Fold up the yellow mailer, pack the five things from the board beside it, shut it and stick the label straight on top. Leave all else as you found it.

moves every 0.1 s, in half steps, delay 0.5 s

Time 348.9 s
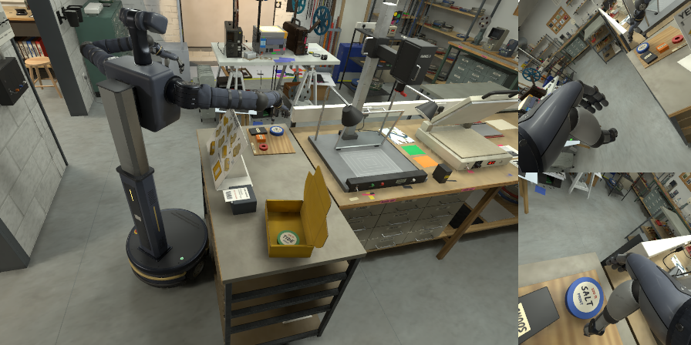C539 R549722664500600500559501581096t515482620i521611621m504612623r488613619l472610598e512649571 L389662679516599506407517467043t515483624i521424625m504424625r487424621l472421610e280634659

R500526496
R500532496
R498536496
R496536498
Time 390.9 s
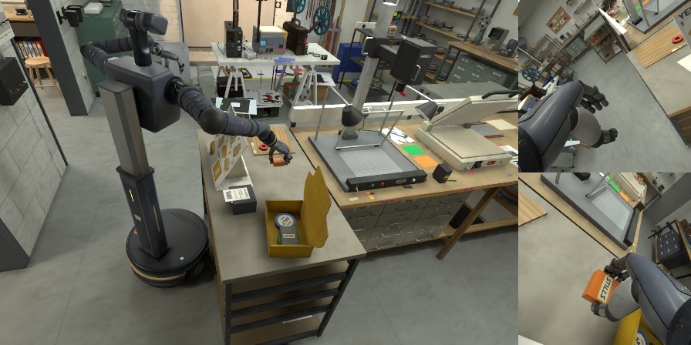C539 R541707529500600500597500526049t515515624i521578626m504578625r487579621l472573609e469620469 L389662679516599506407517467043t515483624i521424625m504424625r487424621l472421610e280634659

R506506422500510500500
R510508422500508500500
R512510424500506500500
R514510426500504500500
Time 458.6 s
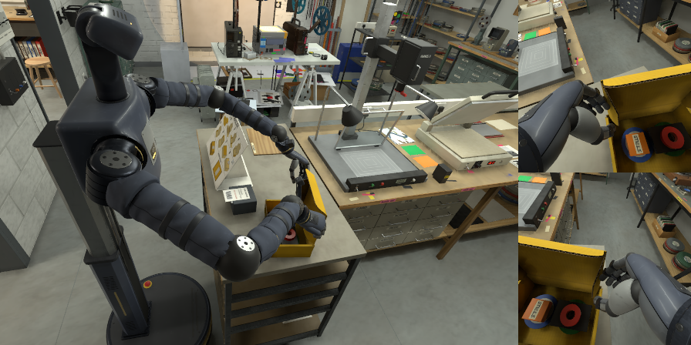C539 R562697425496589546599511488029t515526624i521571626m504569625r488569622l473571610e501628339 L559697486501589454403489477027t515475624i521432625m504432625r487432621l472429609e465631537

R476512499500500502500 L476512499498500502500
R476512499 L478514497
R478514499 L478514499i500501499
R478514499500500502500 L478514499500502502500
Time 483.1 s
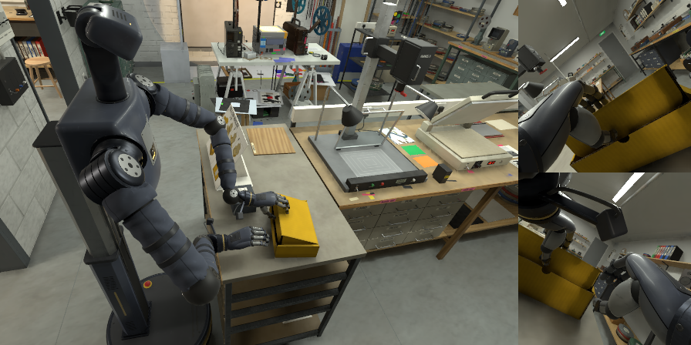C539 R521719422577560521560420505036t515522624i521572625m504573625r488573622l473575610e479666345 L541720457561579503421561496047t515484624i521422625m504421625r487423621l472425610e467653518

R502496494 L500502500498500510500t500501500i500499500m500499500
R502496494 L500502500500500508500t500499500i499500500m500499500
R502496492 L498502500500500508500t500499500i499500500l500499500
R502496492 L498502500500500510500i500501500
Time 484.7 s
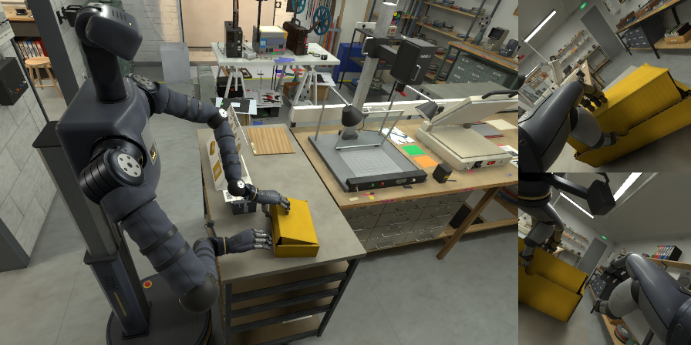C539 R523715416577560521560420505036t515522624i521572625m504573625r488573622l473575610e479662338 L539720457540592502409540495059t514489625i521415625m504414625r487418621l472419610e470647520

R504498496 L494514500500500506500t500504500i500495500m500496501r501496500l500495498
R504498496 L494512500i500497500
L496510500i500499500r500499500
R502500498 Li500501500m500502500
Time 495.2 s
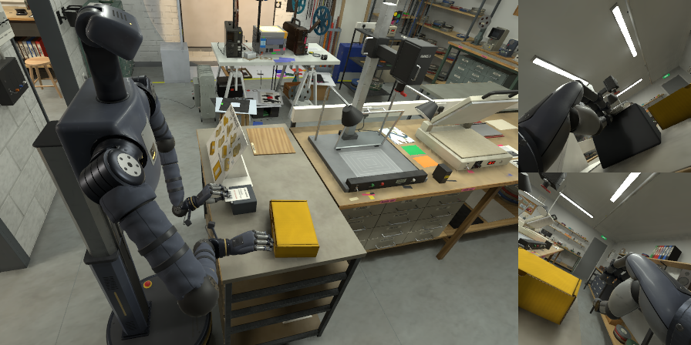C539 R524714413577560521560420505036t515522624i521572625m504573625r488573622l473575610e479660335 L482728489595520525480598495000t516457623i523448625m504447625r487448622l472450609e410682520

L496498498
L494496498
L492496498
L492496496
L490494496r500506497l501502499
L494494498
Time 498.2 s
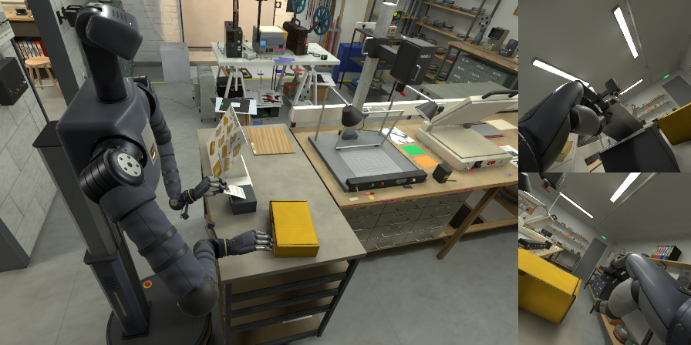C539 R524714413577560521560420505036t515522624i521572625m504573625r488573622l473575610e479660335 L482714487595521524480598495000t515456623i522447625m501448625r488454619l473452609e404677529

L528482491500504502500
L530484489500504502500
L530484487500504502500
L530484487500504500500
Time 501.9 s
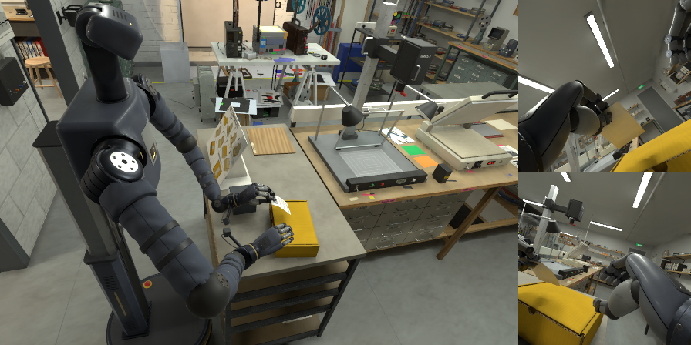C539 R539704420551556565563424517036t515522624i521572625m504573625r488573622l473575610e488642328 L534704461597526506474597504000t515456623i520447625m501449624r488454619l473452609e438678514

R524496511478484511500 L534504481500504502500
R526496513476486509500 L528504485
R524498513478488509500e525466521 L522502489502502500500m502513492
R514500508486492506500
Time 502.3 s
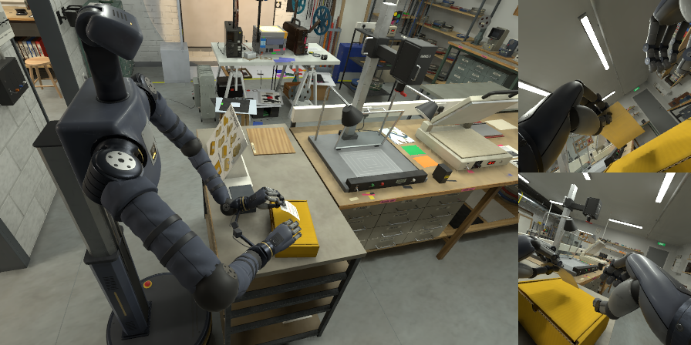C539 R545703423536565567563430534036t515522624i521572625m504573625r488573622l473575610e492635329 L543706456596527503473596507000t515456623i520447625m502449624r488454619l473452609e444677507

L502500500
R500500500498500500500 Lt500472485m499511494
hold
hold
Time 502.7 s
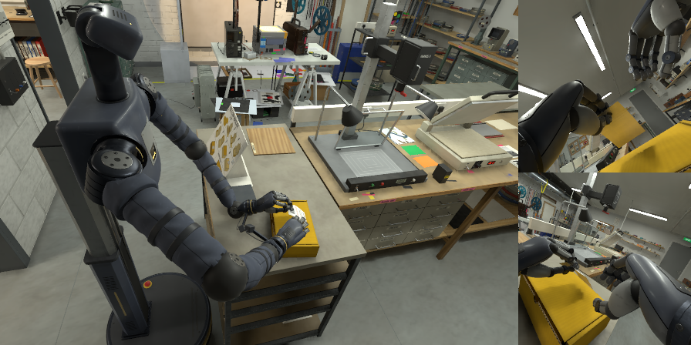C539 R550703425524578559562442552036t515522624i521572625m504573625r488573622l473575610e497628332 L550707452596527501473596508000t515456623i521447625m503449625r488454619l473452609e449676502

Lm502513492
hold
L500502500t502472485m503514491
R498500498 L500504500
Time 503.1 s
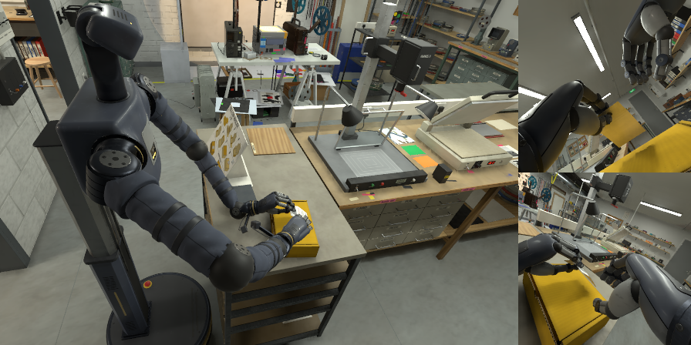C539 R551703426521581555562445556036t515522624i521572625m504573625r488573622l473575610e498626333 L551707452596527500473596509000t515456623i521447625m504448625r488454619l473452609e449676501

L500504498
L500506498m500512493
L500510500
L498512502
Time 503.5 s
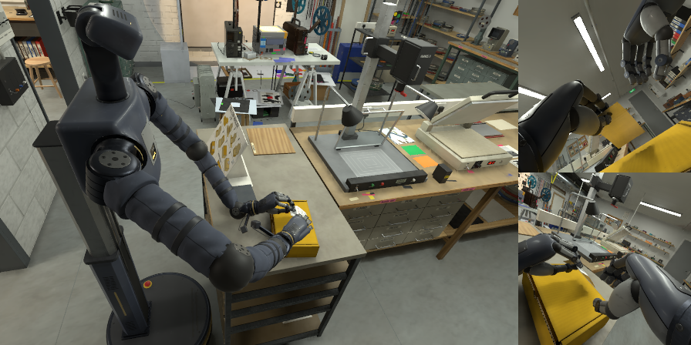C539 R551703426521581555562445556036t515522624i521572625m504573625r488573622l473575610e498626333 L551707452596527500473596509000t514456623i520447625m502449625r488454619l473452609e449676501

L498510502m504514491
L498512500
L498512500500500502500
L498512500i499523488m502513492
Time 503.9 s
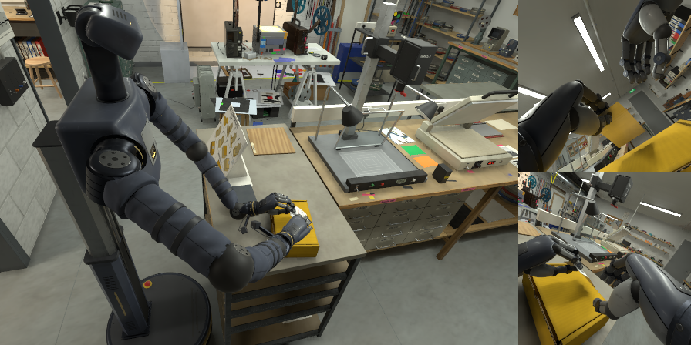C539 R551703426521581555562445556036t515522624i521572625m504573625r488573622l473575610e498626333 L551708451596527500473596509000t514456623i520447625m502449625r488454619l473452609e449676500

L498512500
L496510498498500502500
L496510498500500504500m503514491
L498510500
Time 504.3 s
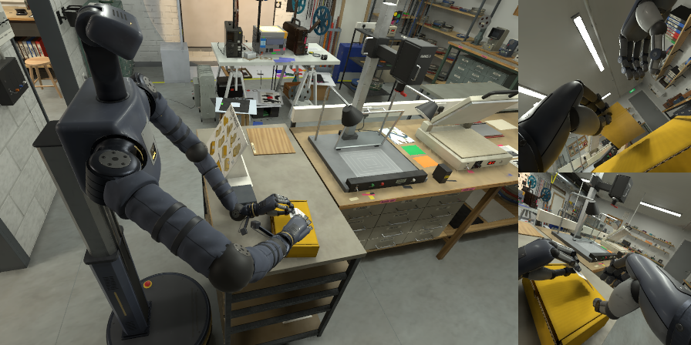C539 R551703426521581555562445556036t515522624i521572625m504573625r488573622l473575610e498626333 L551711452596527500473596509000t514456623i520447625m504448625r488454619l473452609e449676498

L498512500500500502500
L496510500498500502500m501512493
L496510500500500504500
L498510500500500504500m499511494
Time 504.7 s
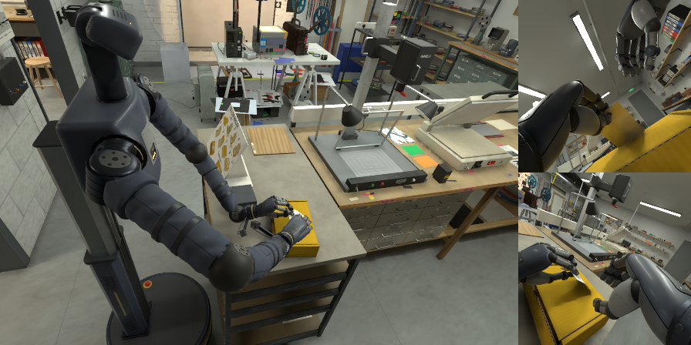C539 R551703426521581555562445556036t515522624i521572625m504573625r488573622l473575610e498626333 L550713451596529500471595508000t514456623i520447625m502449624r488454619l473452609e449677497

L498510500m496510495
L496508500500500502500
L498506498m498512493
L498506500500500502500m501514491
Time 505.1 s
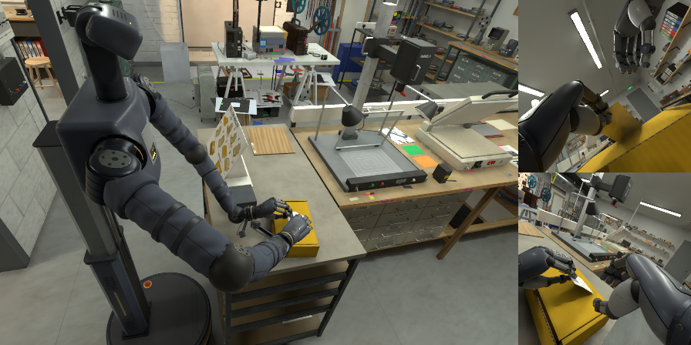C539 R551703426521581555562445556036t515522624i521572625m504573625r488573622l473575610e498626333 L549716451595531500469595508000t515457623i521448625m509448625r488454619l473452609e449677497

hold
hold
hold
R500500502 L500500500
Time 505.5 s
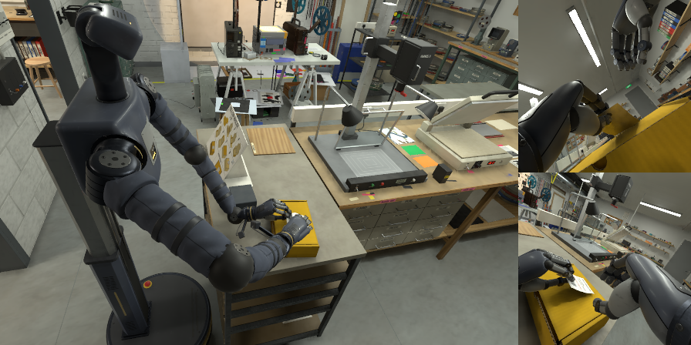C539 R551703426521581555562445556036t515522624i521572625m504573625r488573622l473575610e498626333 L549718451595533500467594508000t513456623i520447625m503447625r488454619l473452609e448677496

R500502510498496502500
R503506524492492504500e508504516 Lt503472485m500513492
R507510536484488506500e511508524
R511514544478486509500e515510534
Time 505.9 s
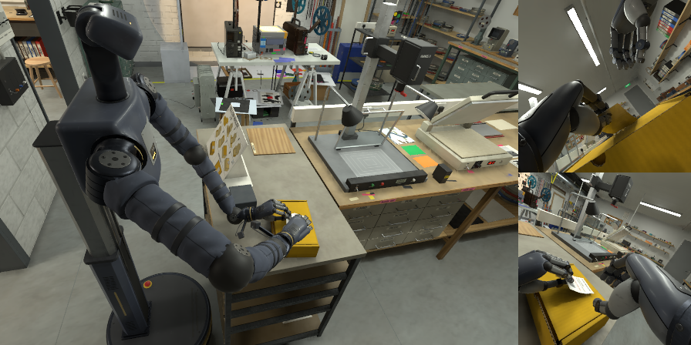C539 R551703426521581555562445556036t515522624i521572625m504573625r488573622l473575610e498626333 L549718451594533500467594508000t514456623i520448625m505447625r488454619l473452609e448678496

R519516544472488511500e519510542 Lt504472485m504514491
R527518539468494511500
R539514529466502507500
R542510521464508505500e511516548 Lm501513492
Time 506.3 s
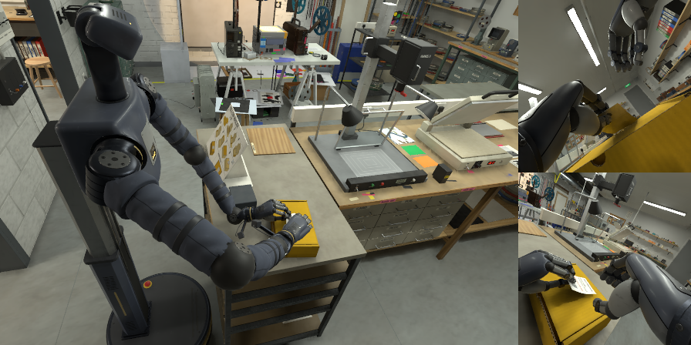C539 R551704429517583553561449561036t515522624i521572625m504573625r488573622l473575610e499627336 L549718451594533500467594508000t513457623i520448625m502448624r488454619l473452609e448678496

R546506509466514503500
R544498505472516501500e509508542
R534500501478514501500 Lm497512493
R522498499486510500500
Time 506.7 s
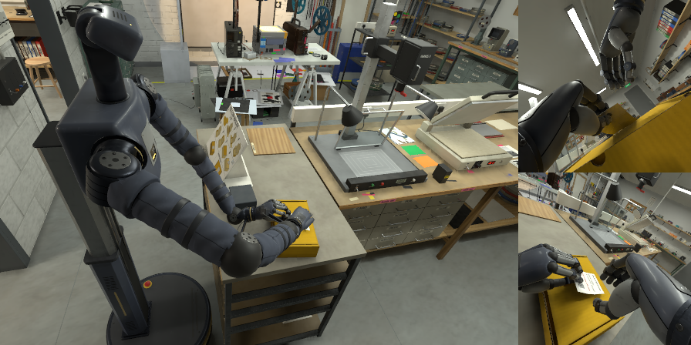C539 R557708438507595532560470575036t515522624i521572625m504573625r488573622l473575610e503630346 L549718451594533500467594508000t514457623i520448625m504448624r488454619l473452609e448678497

R512496500494506498500e500506508
hold
hold
R500498500500500500500 Lt504471485m496513493
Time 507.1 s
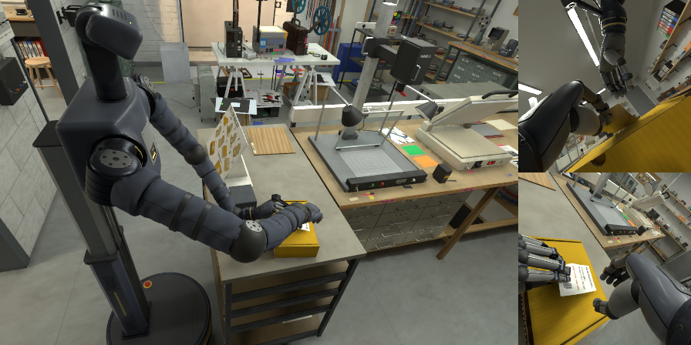C539 R565709439507599512567487573036t515522624i521572625m504573625r488573622l473575610e506631355 L549718451594533500467594508000t515457623i521449625m509448624r488454619l473452609e448677496

hold
R500502504t500501500m500499500r500499500l500499500
R498504508t501507499i500497499m500498499
R498506512t500502500i500499500m500499500r500498500l500498500 Lm496514492
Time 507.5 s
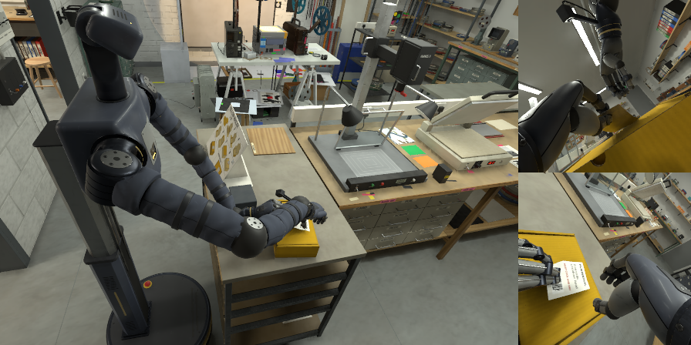C539 R567709438508599507570490571036t515522624i521572625m504573625r488573622l473575610e506632356 L549718451594533500467594508000t515457623i521449625m509448624r488454619l473452609e448677496

R500510514498500502500t501511498i500495499m500497499
R500514518t500498501i500502501m500501501r500498500l500498500
R501514522498500502500t500506499i500497500m500498500
R501516522t499497502i500500501m500498501r500497500l500498500 Lt505471485m497515491
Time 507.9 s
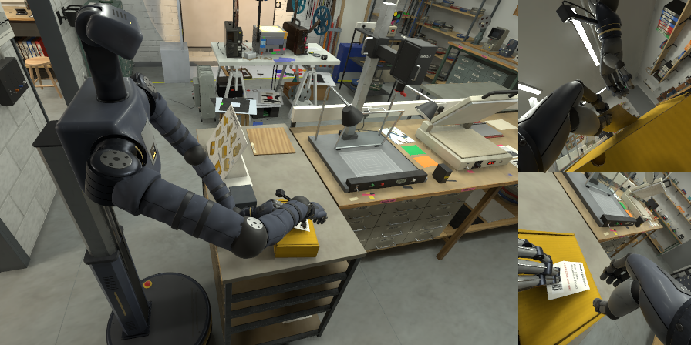C539 R567709439507599507570490571035t515522624i521572625m504572625r488573622l473574610e506632357 L549718451594533500467594508000t515457623i521448625m509448625r488454619l473452609e448677496

R501516522498500502500t500503500i500498500m500498500l500498500
R500516520t501510498i500494499m500496499r500497500l500497500
R502514520498500500500t500502500i500499500m500499500 Lt507471485m501512493
R502514520498500502500t500506498i500497499m500497499r500497500l500497500
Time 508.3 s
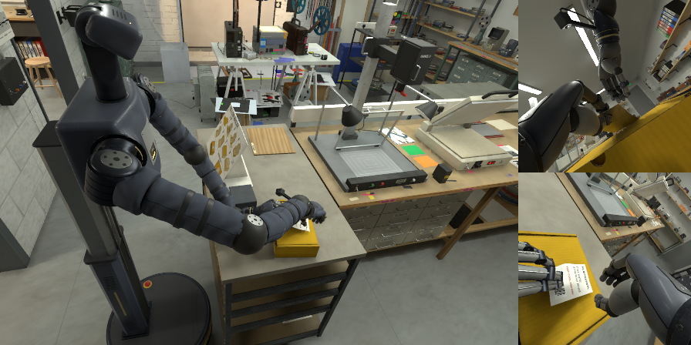C539 R567712442506600506570491571028t515528623i521570625m504571625r488570622l473572610e506634362 L549718451594533500467594508000t515457623i521448625m509448625r488454619l473452609e448677496

R502516518t499495502i500499501m500498501
R500518516498500502500t500501500i500499500m500499500r500498500l499497500
R498520514t501509497i500495499m500498499
R498520512t500499500i500499500m500499500r500499500
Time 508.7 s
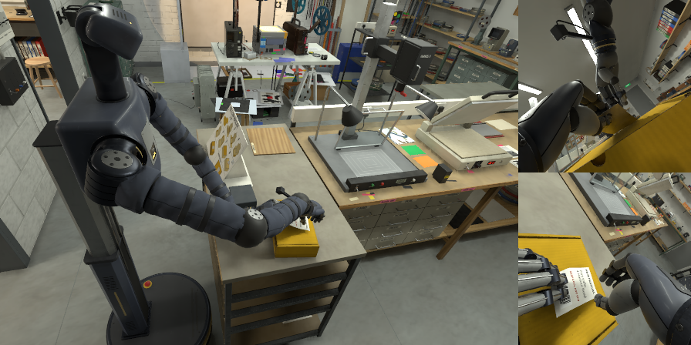C539 R567715447505600505570493571016t516535623i521565625m504567625r488567622l473569610e506636368 L549718451594533500467594508000t514457623i520448625m502449624r488454619l473452609e448677496

R498518510498500500500t500503499i500497500m500498500r500499500
R500514508t499493502i500500501r500499500l500499500
R498514506t500501500i500499500
R500510504t501510497i500495498m500497499
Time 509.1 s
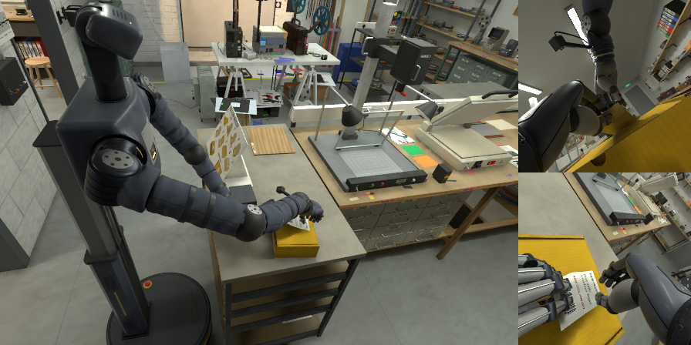C539 R567719451503600504570495571016t515534624i521564625m504565625r488564622l472566610e505638374 L549718451594533500467594508000t515457623i520448625m501449624r488454619l473452609e448677496

R500504502t500497501i500501500m500499500
Ri500502501 Lt505471485
Rm500501501
hold
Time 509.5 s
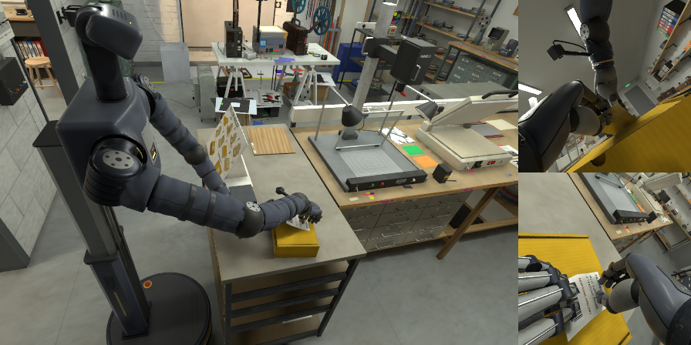C539 R567723453503600502570496571013t515534623i521562625m504563625r488563622l472565610e504641378 L549718451594533500467594508000t515457623i520448625m502449624r488454619l473452609e448677496

hold
hold
R498498500
hold
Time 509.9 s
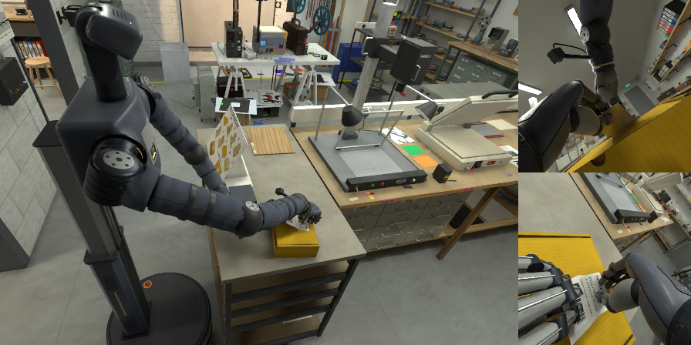C539 R567724453503600503570496571014t515533624i521562625m504562625r488563622l472565610e504641378 L549718451594533500467594508000t515457623i520448625m502449624r488454619l473452609e448677496

hold
hold
L500500498500498500500
L500502498
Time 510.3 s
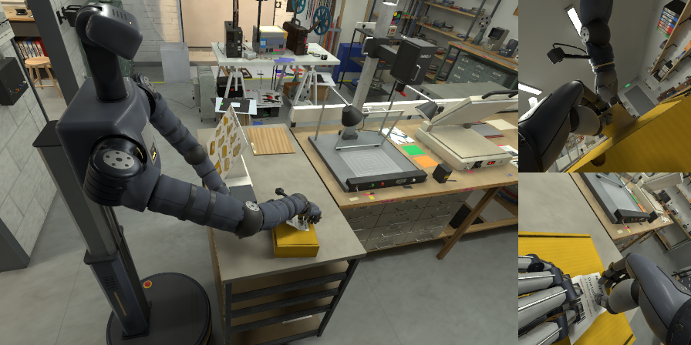C539 R567724453503600503570496571016t515532624i521562625m504563625r488563622l472565610e504641378 L549718451594533500467594508000t515457623i520448625m502449624r488454619l473452609e448677496

L500504498500496500500
L500504500500496500500
R500502500 L500502498t504471485
R498504500 L500500498500498500500
